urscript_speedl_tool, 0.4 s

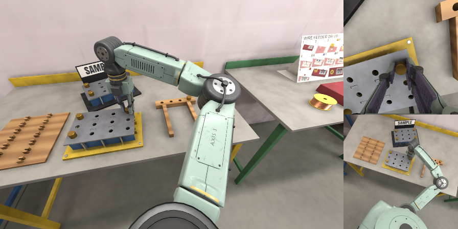R -196 393 457, 0 100 0, 100 0 -10, 23. Base. Camera 1321, 0 68 73, 100 0 0

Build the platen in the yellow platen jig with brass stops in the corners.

speedl(in_tool([0.000, 0.000, 0.000, 0.00, 0.00, 0.00]), a=5)
rq_move(178)
set_base([0.000, 0.000, 0.000])
